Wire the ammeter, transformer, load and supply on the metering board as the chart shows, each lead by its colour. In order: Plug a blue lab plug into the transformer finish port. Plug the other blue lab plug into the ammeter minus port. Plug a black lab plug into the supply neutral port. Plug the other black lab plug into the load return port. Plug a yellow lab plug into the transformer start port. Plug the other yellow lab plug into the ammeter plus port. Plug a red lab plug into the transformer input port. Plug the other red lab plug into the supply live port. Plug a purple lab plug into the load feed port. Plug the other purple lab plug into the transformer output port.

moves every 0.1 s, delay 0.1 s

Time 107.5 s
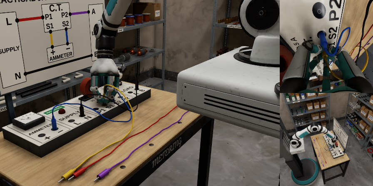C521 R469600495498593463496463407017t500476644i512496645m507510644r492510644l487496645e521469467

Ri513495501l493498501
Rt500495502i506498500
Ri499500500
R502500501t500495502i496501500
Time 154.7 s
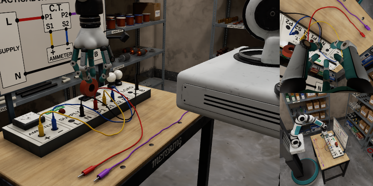C521 R467567463501600501414502449048t500467647i531490647m519526647r481526646l469490647e536437431

R507500472500540499500
R507500472499540499500
R506501472499540500500
R505502473500540500500
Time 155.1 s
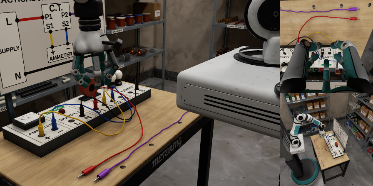C521 R470567450503600500400503509048t500467647i531490647m519526647r481526646l469490647e538435426

R504503473499540499500
R503504473499540499500
R502506473499540500500
R501506473499540500500
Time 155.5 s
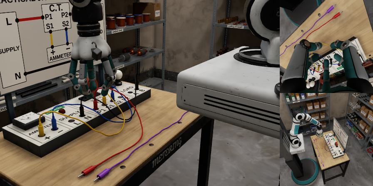C521 R471570437503600498429504571048t500467647i531490647m519526647r481526646l469490647e538434422

R501507473499540500500
R500509474499540500500
R499510475499539500500
R499511475499539501500
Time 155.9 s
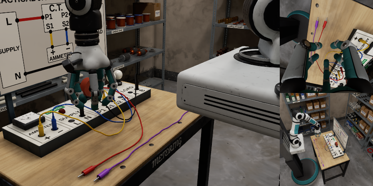C521 R470573426502600495476505597048t500467647i531490647m519526647r481526646l469490647e537434419

R499514476499540501500
R499517478498540501500
R499522481498540501500
R500528484499538500500
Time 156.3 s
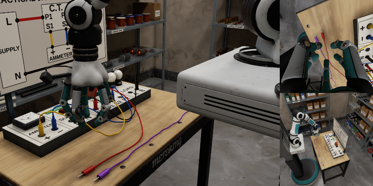C521 R469582415497600494543507590048t500467647i531490647m519526647r481526646l469490647e531437415

R501535488499527500500
R501538493500516501500
R501532497500507501500
R501523499
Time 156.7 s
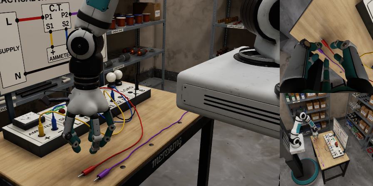C521 R469597411496600495567506574048t500467647i531490647m519526647r481526646l469490647e522443414

R501511500
R502502501
hold
hold
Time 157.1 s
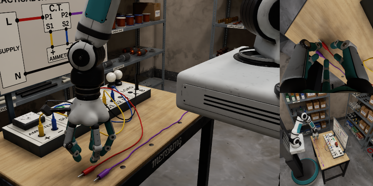C521 R469601411496600495567507574048t500467647i531490647m519526647r481526646l469490647e517447414

R501493500t500499500i501499500m501501500r499501500l498499500
R501486500t500496500i505498500m503504500r497504500l495498500
R504480498t500492500i508497500m505507500r495507500l492497500
R508477496t500490500i510497500m506509500r494509500l490497500
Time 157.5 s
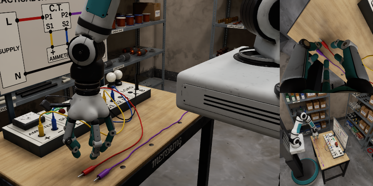C521 R470596411495600494567507574057t500463647i535489647m521529647r479529646l465489647e521444414

R514479494t500489500i511497500m507509500r493509500l489497500
R519483491500500499500t500489500i511497500m507509500r493509500l489497500
R522490489499498495500t500489500i511496500m507509500r493510500l489496500
R523496489499495491500t500489500i511496500m507510500r493510500l489496500
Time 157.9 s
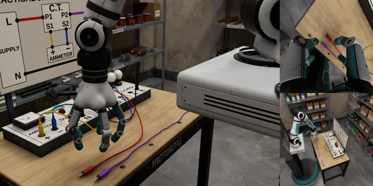C521 R476589408497600494566506575081t500451647i546485647m528539647r472539647l454485647e528439412

R522502489499494488500t500489500i511496500m507510500r493510500l489496500
R520507489499494488500t500489500i511497500m507510500r493509500l489496500
R517513491499494489500t500489500i511497500m507509500r493509500l489496500
R515518493499495491500t500492500i509497500m505507500r495507500l491497500
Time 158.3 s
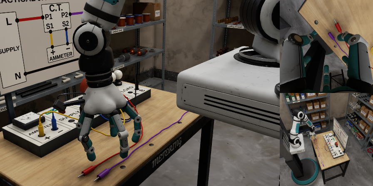C521 R485591403514599494560497580109t500437647i559481647m537550647r463550647l441481647e527439410

R509520496499498495500
R505518499
R503514500
R502511500
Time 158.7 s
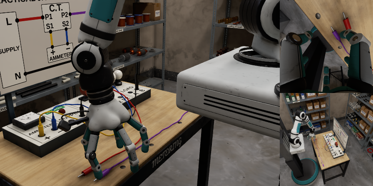C521 R489600401521598494557493582122t500431647i566479647m540556647r460556647l434478647e519445409

R501512500
R500514500
R500512500
R501509501
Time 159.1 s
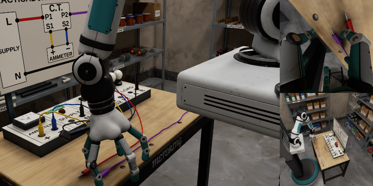C521 R489606401521598494557493582122t500431647i566478647m541556647r460556647l434478647e514449408

R501505501
R499501502
R497499503
R495499505
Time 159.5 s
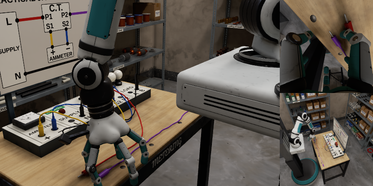C521 R488608402521598494557493582122t500431647i566478647m541556647r460556647l434478647e512451409

R495499505
R496498504t500503500m499499500r501499500
R498493502t500507500i497501500m497496500r503496500l503501500
R499488501t500510500i493502500m495494500r505493500l507502500
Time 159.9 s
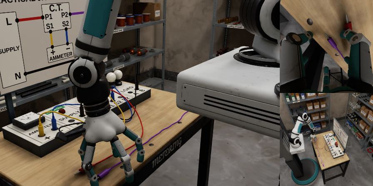C521 R485607404521598494557493582120t500432647i566478647m540555647r460555647l434478647e512452410

R498485502t500510500i490503500m494492500r506492500l510503500
R496484503500500501500i490503500m494491500r506491500l510504500
R493486504500501504500i490503500m493491500r507491500l510504500
R491489506500502506500t500503500i490504500m493490500r507490500l510504500
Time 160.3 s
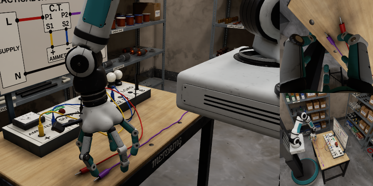C521 R483601405519598493557494582097t500443647i556482647m533546647r467546647l444482647e516448410

R489493507500502506500t500505500i489504500m493490500r507490500l511503500
R487497507501503507500t500508500i489504500m493490500r507490500l511503500
R486499507501503507500t500510500i489504500m493491500r507491500l511503500
R487500507501502507500t500511500i489504500m493491500r507491500l511504500
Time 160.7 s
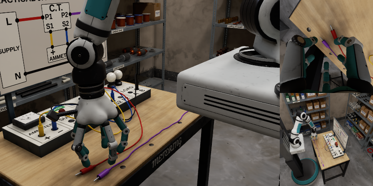C521 R476599408508599493561500579070t500452647i541487647m524533647r476533647l458486647e519446412

R487501508501502507500t500511500i494502500m497495500r503496500
R488502507500503507500t500511499i494502499m497496499r503496499l506502499
R489502506500502506500t500506499i495501499l505501499
R491502505501501505500t500502499i497501499l503501499
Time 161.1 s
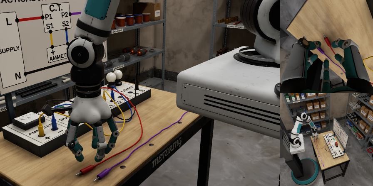C521 R471600411499600494563506577054t500464647i534489647m520528647r480528646l466489647e518446414

R493502504t500504499i493502498m496494498r504494498l507502498
R497502503500501501500t500501500i499500500m500499500r500500501l501500500
R499501501i499500500m500499500r500500501l501500500
Rt500504499i494502498m497496498r503495498l506502498
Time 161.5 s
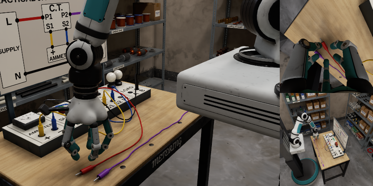C521 R468601412496600494564507576047t500467646i530490646m518524646r482525646l471490646e517447414

Rt500500501i501500501m501502501r499501500l499500501
Rt500501500i499500500m499500500r500499499l500501500
R502500500t500499501i504499502m502503502r498504502l496499502
R503503500500504500500l497499501
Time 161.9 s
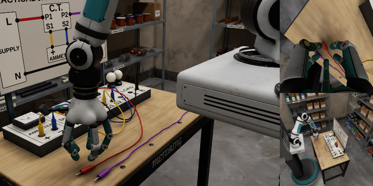C521 R468601412495600494564507576045t500468646i528491646m518524646r482524646l472491646e517447414

R504507499500508500500r499502501
R505509498500509501500i501500500
R505510498500508501500
R504512499500505500500
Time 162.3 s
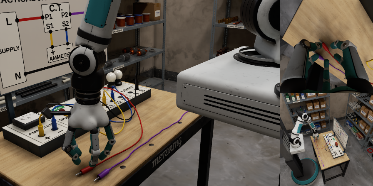C521 R469605411494600495572508569048t500467647i531490647m519526647r481526647l469490647e515449414

R502513500
R501512500
R502510500
R501506500
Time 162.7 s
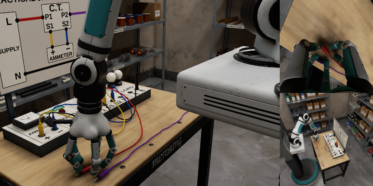C521 R469611411495600495574507567048t500467647i531490647m519526647r481526647l469490647e511453414

R501504500
R502504500
hold
R503502501i498500500m499498500r501498500l502501500
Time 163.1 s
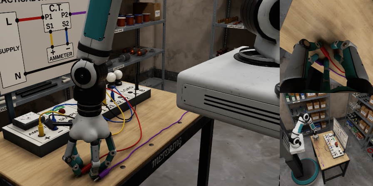C521 R469612411494600495574508567049t500466647i531490647m519526647r481526647l469490647e510454414

Rt500501500i495501500m497496500r503496500l505502500
Rt500501500m497496500r503496500l505502500
Ri495502500m497496500r503496500l506502500
Ri495502500m497496500r503496500l506502500
Ri495502500m497496500r503496500l506502500
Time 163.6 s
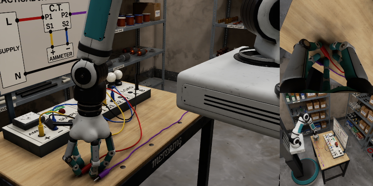C521 R469612411494600495574508567042t500466647i526492647m516521647r484522647l475492647e510454414

Ri494502500m497496500r503496500l506502500
Ri494502500m497496500r503496500l506502500
Ri494502500m497495500r503496500l506502500
Ri494502500m497495500r503495500l506502500
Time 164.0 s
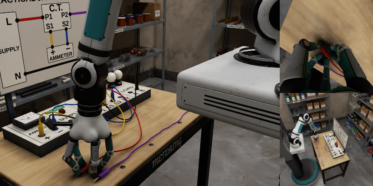C521 R469612411494600495574508567034t500466647i519494647m512517647r488517647l482494647e510454414

Ri494502500m496495500r503495500l506502500
Ri494502499m496495499r503495499l507502499
Ri494502499m496495499r504495499l507502499
Ri498501499m499499499r503496500l502500499
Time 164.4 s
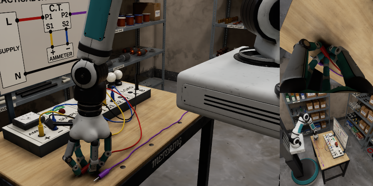C521 R469612411494600495574508567027t500466647i513496648m509512647r491512647l487496648e510454414

Rt500504499i495502497m497496497r502497498l506502496
Rt500506498i492503495m495494496r503495496l509503495
hold
Ri493502496
R503501501l508502496
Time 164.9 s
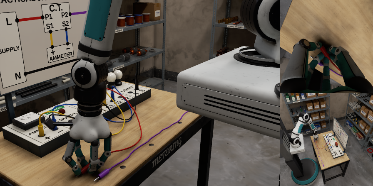C521 R469612411493600495574508567025t500466647i513496647m508511647r492511647l488497648e510454414

R503497501
R503491501
R502481500i493501496m497494496
R501476500
